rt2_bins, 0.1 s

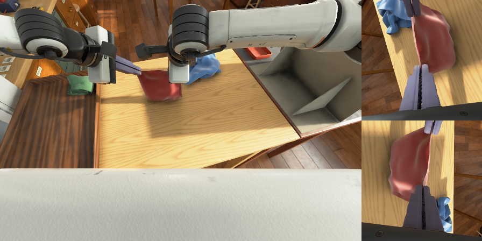R 533 34 173, 58 19 -79, 81 1 59, 2. L 534 158 172, 55 -34 -76, -81 0 -58, 3. Base. Head 0 60. Camera 137 0 507, 50 0 -87, 0 -100 0

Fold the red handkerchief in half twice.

0 143 131 128 128 126 126 255 144 131 128 128 127 128 255 128 128 128 128 128
